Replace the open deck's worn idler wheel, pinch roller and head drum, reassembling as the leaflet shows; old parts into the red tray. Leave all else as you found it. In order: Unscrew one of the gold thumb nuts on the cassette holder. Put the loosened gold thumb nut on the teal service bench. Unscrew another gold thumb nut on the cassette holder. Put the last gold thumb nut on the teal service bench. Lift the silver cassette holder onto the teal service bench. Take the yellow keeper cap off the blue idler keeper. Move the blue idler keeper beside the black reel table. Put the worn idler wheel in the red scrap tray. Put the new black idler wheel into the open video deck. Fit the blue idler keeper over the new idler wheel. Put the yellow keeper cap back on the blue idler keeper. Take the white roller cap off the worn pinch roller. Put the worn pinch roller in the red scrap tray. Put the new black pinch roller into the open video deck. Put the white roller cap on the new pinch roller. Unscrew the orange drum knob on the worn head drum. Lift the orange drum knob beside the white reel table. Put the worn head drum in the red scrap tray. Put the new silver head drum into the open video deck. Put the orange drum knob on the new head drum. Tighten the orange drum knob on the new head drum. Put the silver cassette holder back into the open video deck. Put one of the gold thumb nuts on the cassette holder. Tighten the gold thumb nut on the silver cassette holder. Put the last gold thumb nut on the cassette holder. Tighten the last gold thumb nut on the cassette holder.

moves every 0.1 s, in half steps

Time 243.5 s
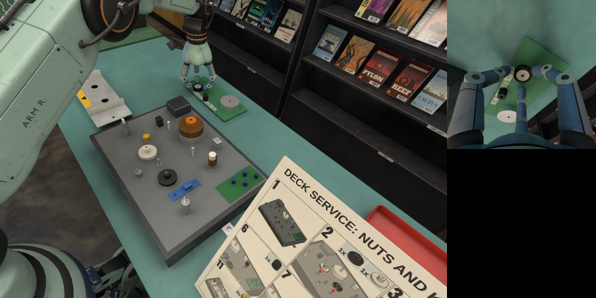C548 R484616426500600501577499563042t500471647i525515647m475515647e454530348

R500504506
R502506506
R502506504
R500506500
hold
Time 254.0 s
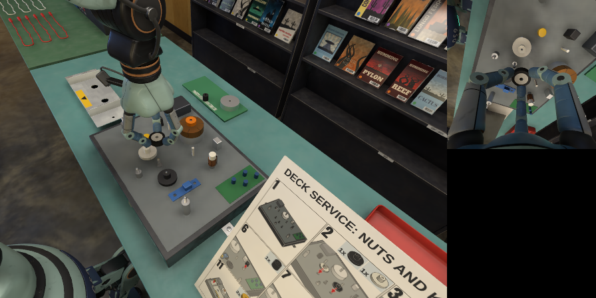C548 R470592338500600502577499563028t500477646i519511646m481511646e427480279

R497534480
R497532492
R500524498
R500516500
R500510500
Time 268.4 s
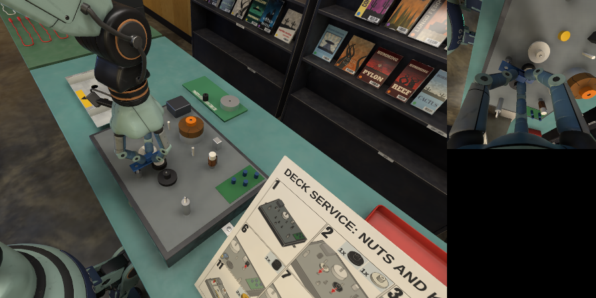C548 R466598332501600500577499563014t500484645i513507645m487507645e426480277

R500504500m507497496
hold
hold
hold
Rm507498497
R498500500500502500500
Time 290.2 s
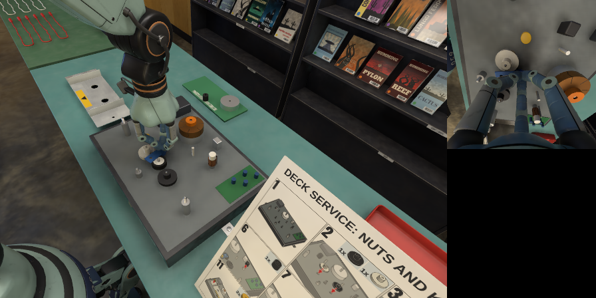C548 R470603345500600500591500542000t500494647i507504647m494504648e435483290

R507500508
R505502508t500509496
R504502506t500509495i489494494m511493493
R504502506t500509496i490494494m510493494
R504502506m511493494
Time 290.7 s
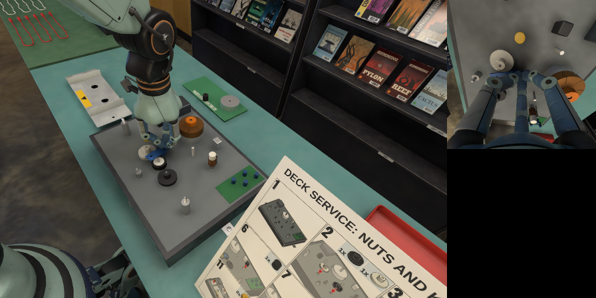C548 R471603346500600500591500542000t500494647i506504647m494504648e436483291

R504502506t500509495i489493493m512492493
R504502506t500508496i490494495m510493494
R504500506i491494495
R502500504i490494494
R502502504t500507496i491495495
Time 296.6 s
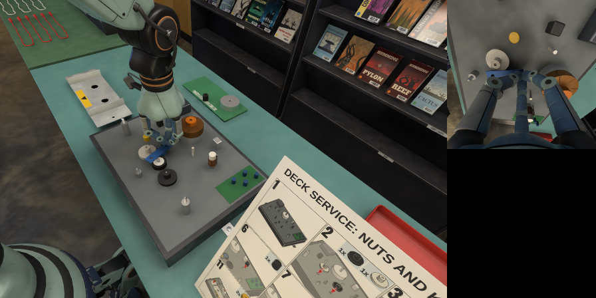C548 R472602348500600500591500542000t500494648i507504648m494504648e437483292

R500490498500496500500t500507496i492495495m509494494
R498492498498490502500
R496490494496486502500t500503497i495497496m505496496
R495486492496484504500t500499499i499499498m501499498
R493490486498482504500t500485499i512507499m487507499
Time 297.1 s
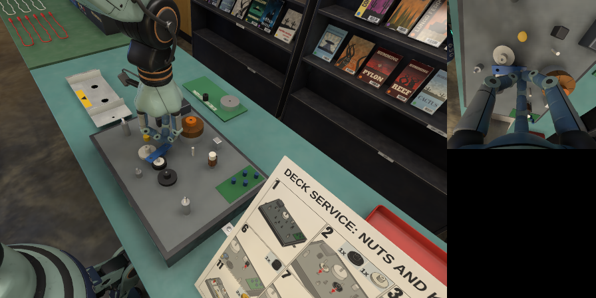C548 R471599346498600498585503552000t500492647i507504647m493504647e435483291

R491496481498482504500t500495500i504502500m496502500
R487498479496482504500t500486500i513507500m487507500
R487500479496482504500t500496500i505503500m495503500
R489504483496482504500t500484500i514508500m486508500
R493508488496484504500t500496500i504503500m496502500
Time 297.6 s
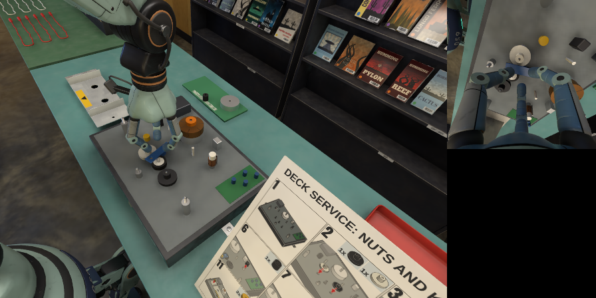C548 R468599341495600495575508566034t500474647i521512646m479512647e434482288

R498508496496486504500t500486500i512507500m487507500
R500506500498490502500t500488500i511507500m488506500
R500504500500494502500i510506500
hold
hold
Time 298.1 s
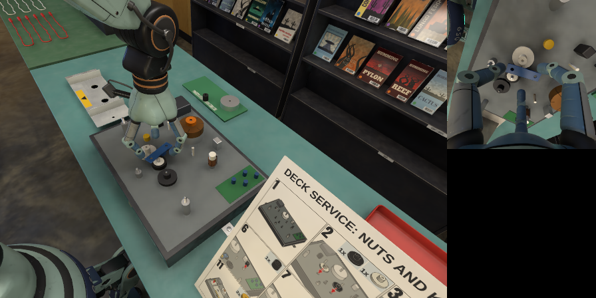C548 R468600341493600493570510570062t500461647i533519647m466519647e435482289

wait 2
Rt500496500i504502500m497503500
R500502500
R502506500
R502510498
R502510498
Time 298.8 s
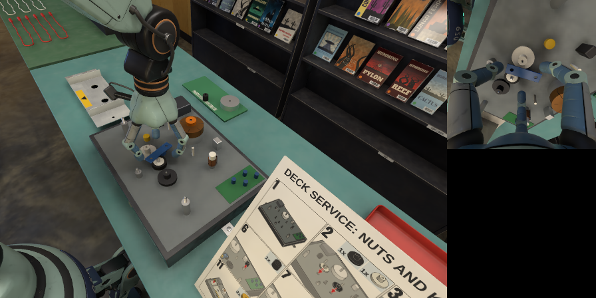C548 R468602340493600493570510570069t500457647i537521647m463522647e435483290

R500510500
R500512500498500500500
R500514500
R500512500
hold
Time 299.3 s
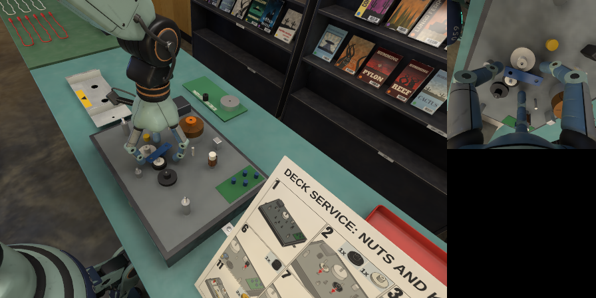C548 R468605340493599493570510570070t500457647i537521647m463522647e437483292

R500502500
R500502500
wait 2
Rt500502500i499499500m501499500
Rt500503499i496498499m504497499
Rt500507499i492496499m508495498
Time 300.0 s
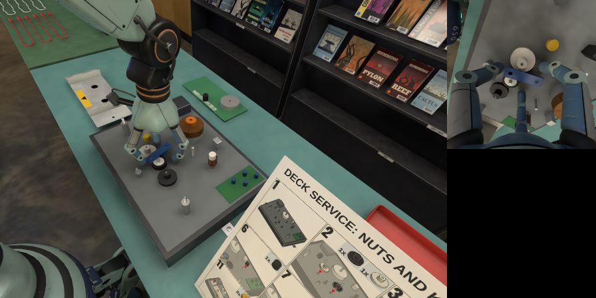C548 R468605340493599493570510570065t500459646i535520646m465520647e437484293

R500500502t500502500i498499500m502498500
Rt500505499i495497499m505497499
R500498502t500501500i499499500m501499500
R500498502t500505499i494496499m506496499
R500498502t500500501i500500501m501500501
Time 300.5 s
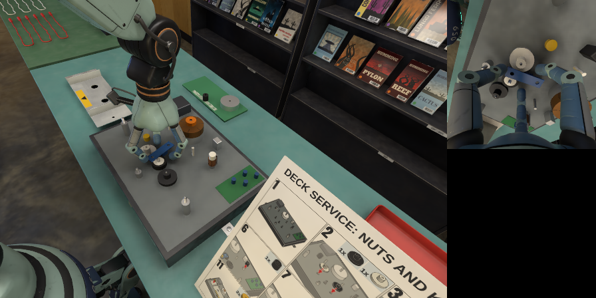C548 R468605341493599493570510570052t500465646i529517645m471516646e437484293

R500500504t500504499i496497499m505497499
Rt500501500i499500500m501500500
Rt500500501i501501501m498501501
Rt500498501i501501501m499501501
Rt500503500i496498500m504498500
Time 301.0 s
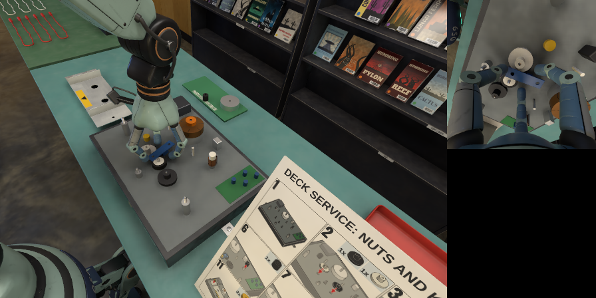C548 R468605341493599493570510570051t500465647i529517646m472516646e437484293

Rt500505500i497498500m502499500
R500500502t500504499i496498499m504498499
Rt500499500i501500500m500500501
R502500502t500503499i496498499m504497499
Rt500499500i501500500m499500500
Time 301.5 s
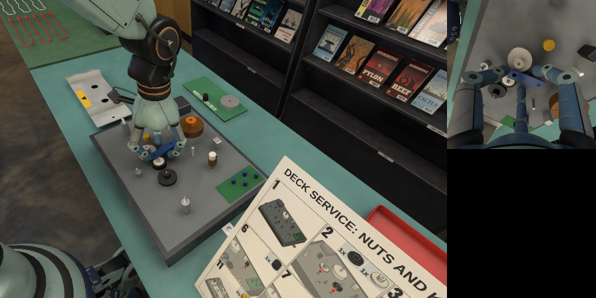C548 R469605342493599493570510570042t500470646i525514646m476514646e437484293

R500500502t500503499i496498499m504498498
R500500502t500502501i500500501m499501501
Rt500502500i498499500m503498500
Rt500504500i495497499m506497499
Rt500501500i499499500m502499500
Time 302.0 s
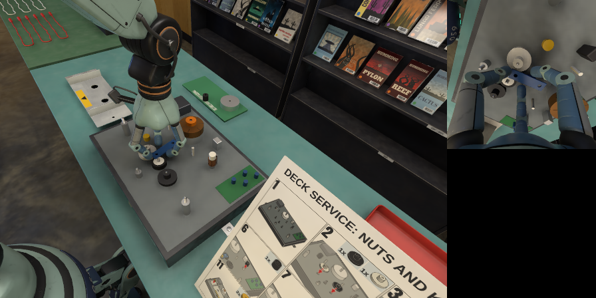C548 R469605342493599493570510570034t500473646i521512645m480512645e438484293

Rt500499501i501501501m499501501
Rt500502500i498499500m502499500
R500500502t500499500i501501500m499500500
Rt500504499i496498499m504498499
Rt500501501i501501501m498501501
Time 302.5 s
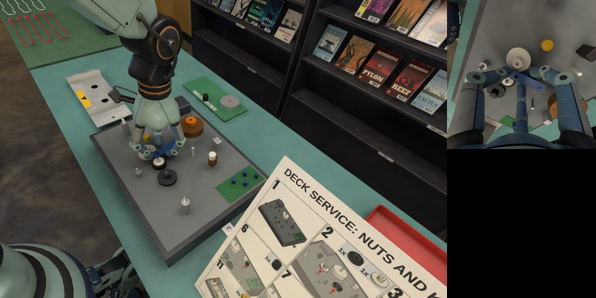C548 R469605342493599493570510570032t500474646i521512646m480511646e438484293

hold
Ri502501501
Rm498501500
Rt500500499
hold
hold
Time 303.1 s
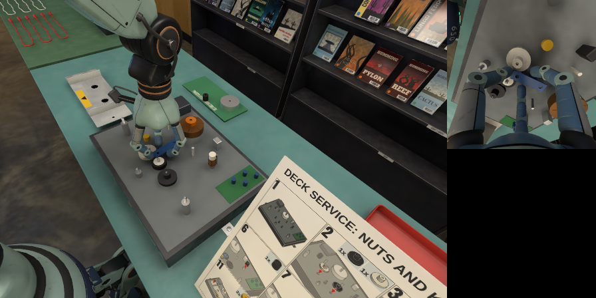C548 R469605342493599493570510570036t500474646i522513647m478513646e438484293

hold
Rt500501500i499499500m501499500
R498500498t500504499i494496498m506497498
Rt500501500i498499500m502499500
R498500498t500504499i495497498m505497498
Rt500500501i499500500m500500501
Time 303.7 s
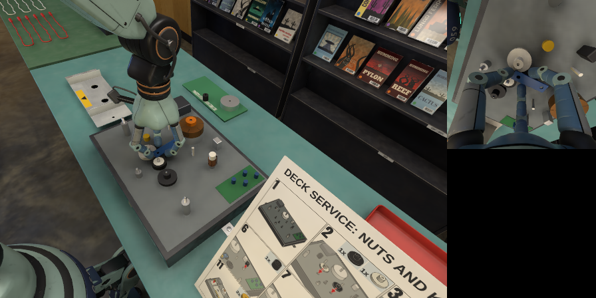C548 R468605342493599493570510570029t500477646i519511646m481511646e437484293

Rt500503499i495497498m504497498
Rt500499501i501500501m499500501
Rt500503499i497498499m504498499
Rt500499500i501501501m499501501
Rt500504499i496498499m504498499
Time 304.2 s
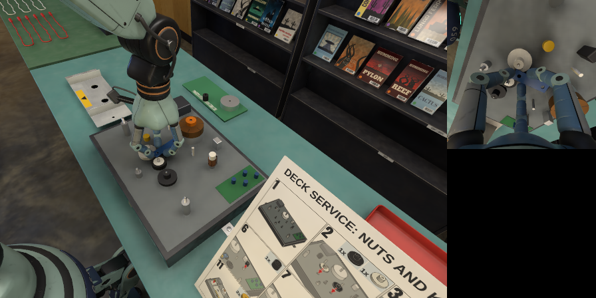C548 R468605342493599493570510570024t500479646i516509645m483510645e437484293

Rt500504499i496498498m505497498
hold
Rt500503499i496498498
Ri496498499
hold
Rt500501500i497499500m503499499
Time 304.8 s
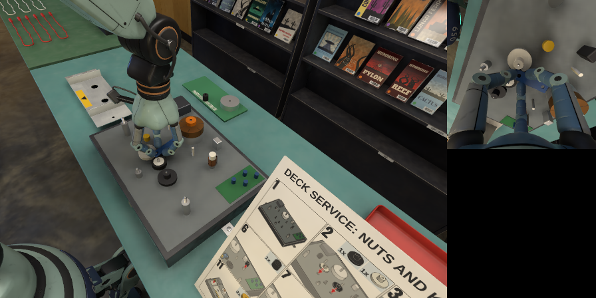C548 R468605342493599493570510570018t500483645i514507645m485508645e437484293

Rt500499501i499500500m502500500
hold
Rt500501500i497499499m503499499
Ri496499499m504498499
Rt500502499i495498498m505498498
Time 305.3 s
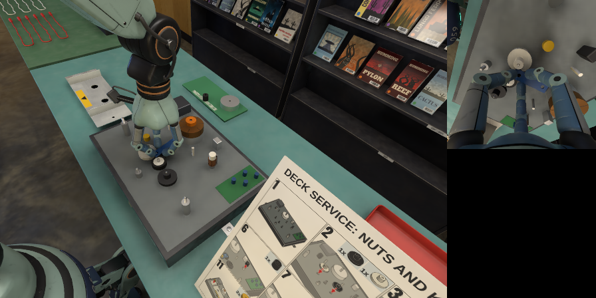C548 R468605342493599493570510570017t500483645i514507645m485508645e437484293

hold
R500500500t500500501i498500499m503499499
Rt500496502i502502501m499502501
Rt500494502i505504501m496503501
Rt500493502i506504502m495504501
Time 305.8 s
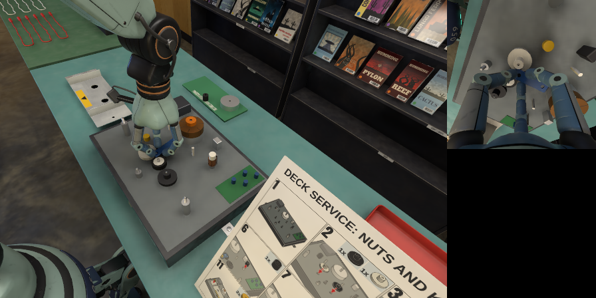C548 R468604342493599493570510570020t500482646i515508646m484509646e437484293

Rt500494501
Rt500495500i504503500m496503500
R500500502t500497500
Rt500499500
hold
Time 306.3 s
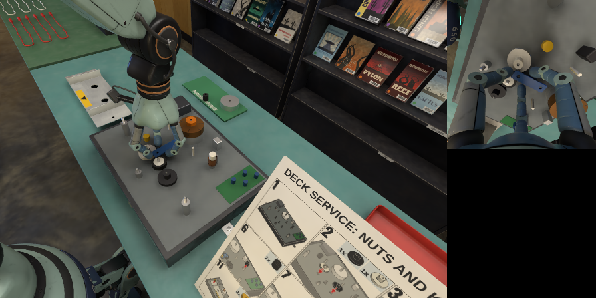C548 R468605342493599493570510570034t500475647i522513646m478513646e437484293

Rt500497500i503502500m497501500
R502500500
hold
hold
R500500502
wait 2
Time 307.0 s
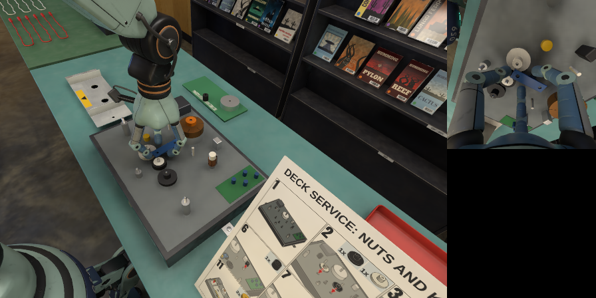C548 R468605342493599493570510570040t500472647i524514646m476514646e437484293

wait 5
R500502500498500500500
R500502500496500502500
R502502500494500506500
R502500502493500509500
R502500502493500509500
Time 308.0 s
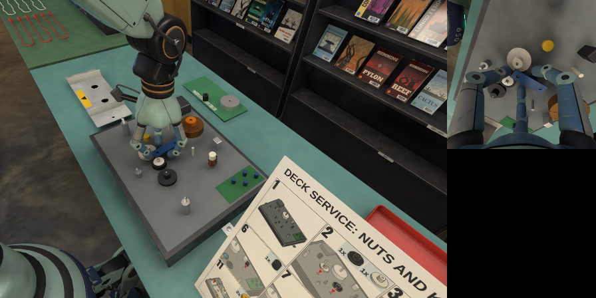C548 R469605342489599489570516570040t500472647i524514646m476514646e439485296

R502502500491500509500
R502504502491500509500
R502504502491500509500
R502502500493500509500
R502502500493500509500
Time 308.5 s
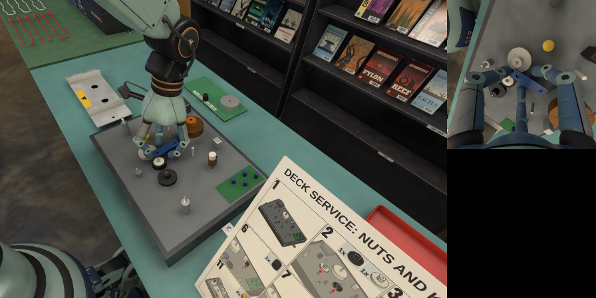C548 R469605342481596481568527568040t500472647i524514646m476514646e443488301

hold
R500502500
hold
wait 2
Rt500502500i498499500m502499500
Rt500504499i496498499m504498499
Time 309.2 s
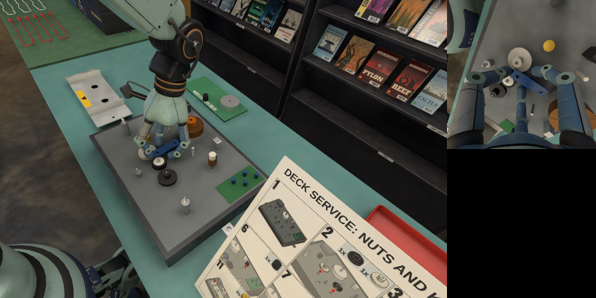C548 R469606342479595479567530568039t500473647i524514646m476513646e444488302

Rt500502500i499499500m502499500
Rt500503499i497498499m504498499
Rt500501500i500499500m501500500
Rt500503499i497498499m503499499
Rt500500501i500500501m501500500
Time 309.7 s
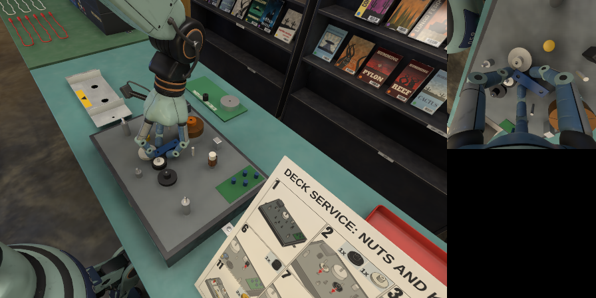C548 R469606342479595479568530568031t500476646i521512645m480512645e444488302

Rt500502500i498499500m503498500
Rt500498501i502501501m498501501
Rt500503499i497498499m502498499
Rt500501501i499499501m500500501
Rt500503499i497498499m503498499
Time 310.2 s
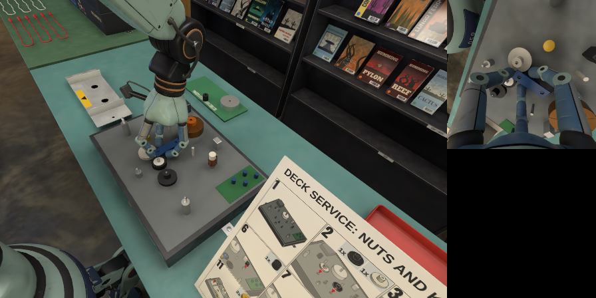C548 R469606342479595479568530568028t500478646i519511646m481511646e444488302

Rt500502499i497499499m503498499
Rt500500501i500500501m500500501
Rt500499501i501501501
Rt500501500i499499500m501500500
Rt500499500i500501500m499501500
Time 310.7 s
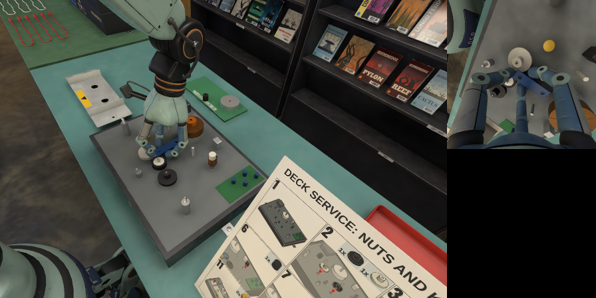C548 R469606342479595479568530568026t500479646i518510646m482510646e444488302

Rt500499500
Rt500499500i501501500
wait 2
Rt500502499i498498499m503498499
Rt500503499i496497499m504498499
Rt500501500i499499500m501499500
Rt500502500i498499499m502499499
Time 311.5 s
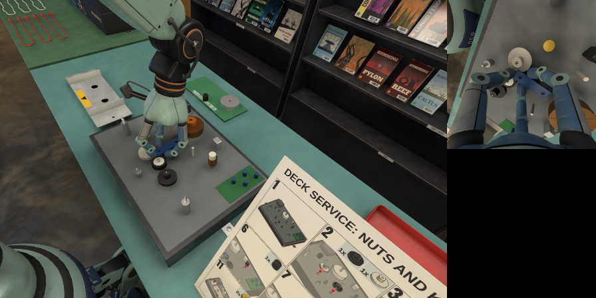C548 R469606342479595479568530568024t500480646i517510646m483510646e444488302

hold
Rt500502499i497499499m503498499
hold
hold
hold
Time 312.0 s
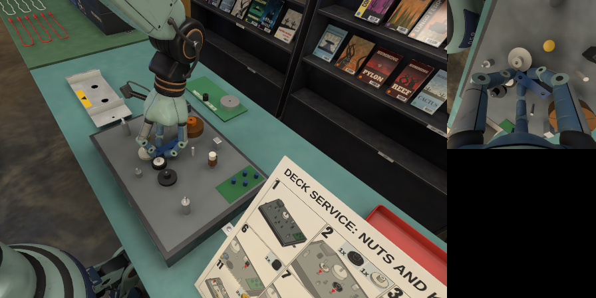C548 R469606342479595479568530568023t500481646i517510646m483509646e444488302

Ri498499499m503499499
hold
hold
R500498500
R500494500
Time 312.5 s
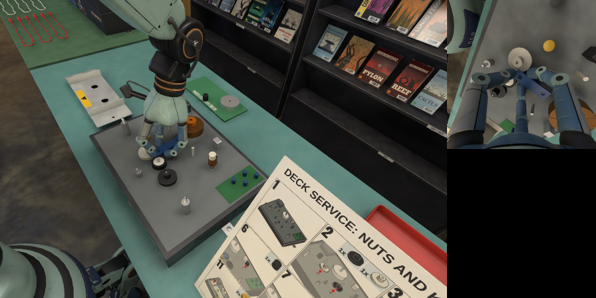C548 R469605342479595479567530567022t500481645i517509645m484509646e444488302

R500492500
R500490500t500501500m502499499
R500490500
R500490500
hold
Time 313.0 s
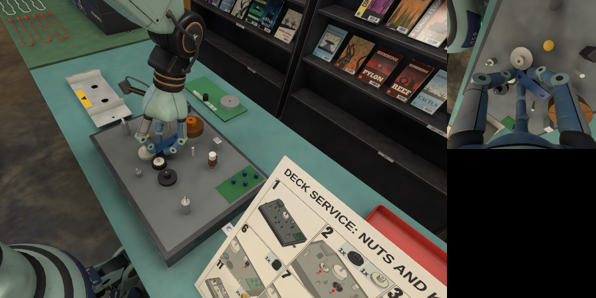C548 R469603342479595479568530568021t500482645i517509645m484508646e443488301

hold
hold
hold
R500498500
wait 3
R500498500
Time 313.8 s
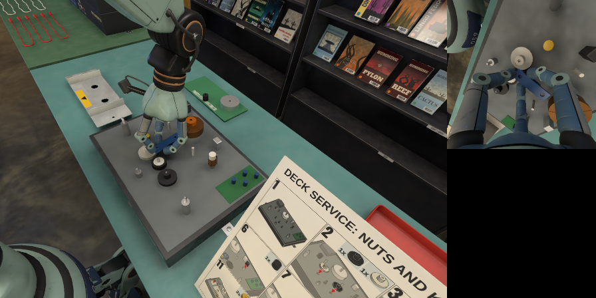C548 R469603342479595479567530568021t500482645i517509645m484508646e443487301

R500494498
R500486498
R502480498
R502472498
R504468498
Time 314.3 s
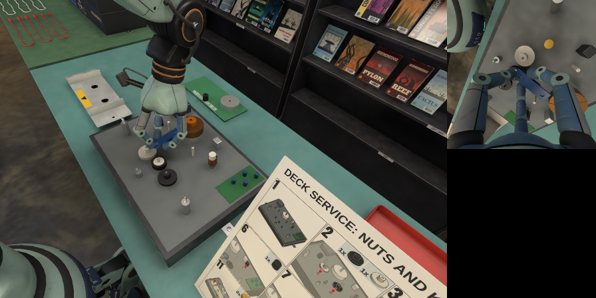C548 R469597342479596479568530568021t500482645i517509645m484508646e442486298

R516470497
R530478496498500502500
R544486497
R554494496
R556500498
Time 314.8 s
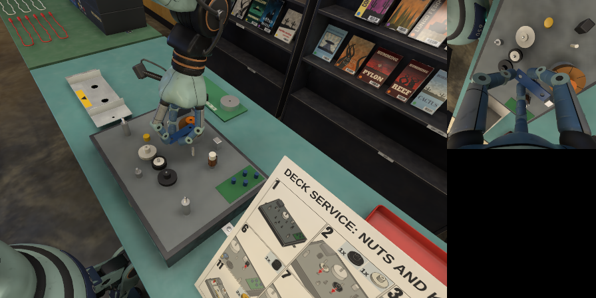C548 R480593341478595478567531567021t500482645i517509645m484508646e444487299

R556502500
R557500506
R557500514
R553500520
R552500525
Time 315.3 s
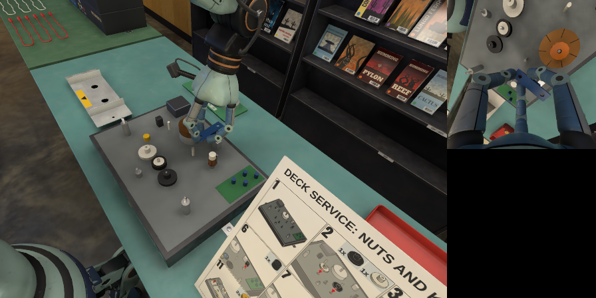C548 R495593344478595478567531567021t500482645i517509645m484508646e452492304

R550500529
R550502529
R550504529
R552504527
R550508527
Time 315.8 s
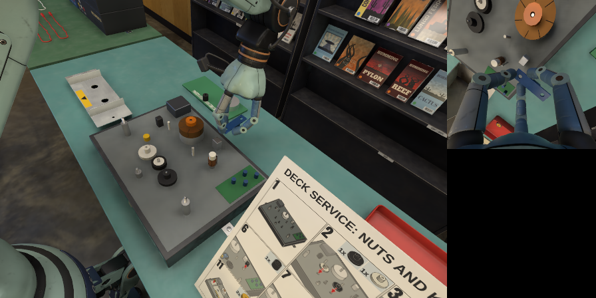C548 R509593352478595478567531567021t500482645i517509645m484508646e462500312

R550510527
R548512527
R548514525
R548516525
R548518527
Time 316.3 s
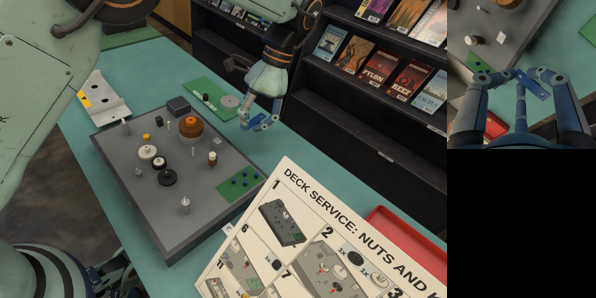C548 R522597359478595478567531567021t500482645i517509645m484508646e472511318

R546520527
R542526523
R535538518
R525546512
R513550507
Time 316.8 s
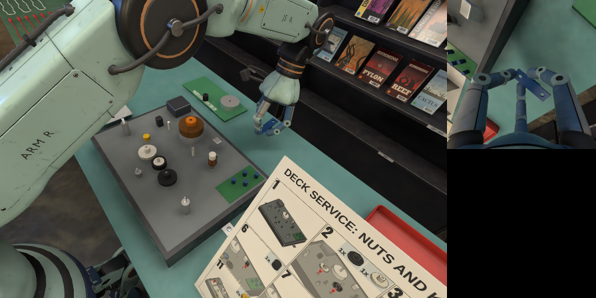C548 R532607364478595478567531567021t500482645i517509645m484508646e480525324

R504544502
R500538500
R498532502
R498526502
R500520500
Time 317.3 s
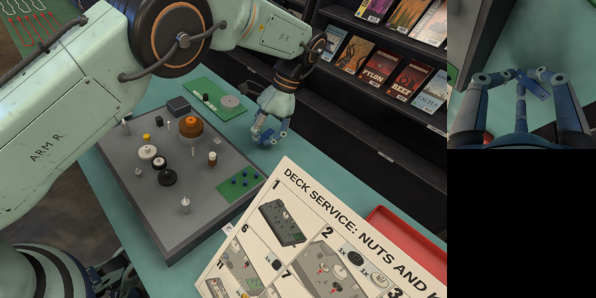C548 R532616364478595478567531567021t500482645i517509645m484508646e482529325

R500514500
R500508500
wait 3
R500500500
R500502500
R500504500
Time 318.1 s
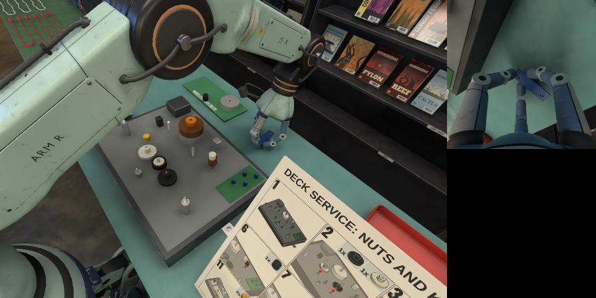C548 R532617364478595478567531567021t500482645i517509645m484508646e482530326

R500506500
hold
R500502500
R500502500
hold
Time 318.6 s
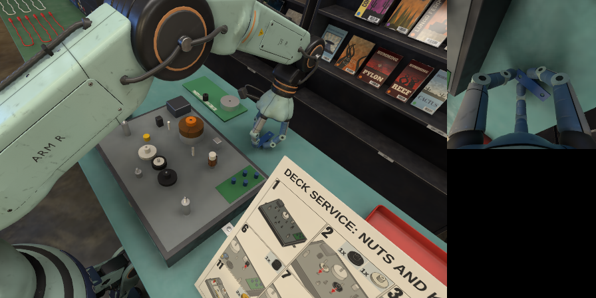C548 R532618364478595478567531567021t500482645i517509645m484508646e482530326

R500502500
R500504500
hold
R500502498
R500502498
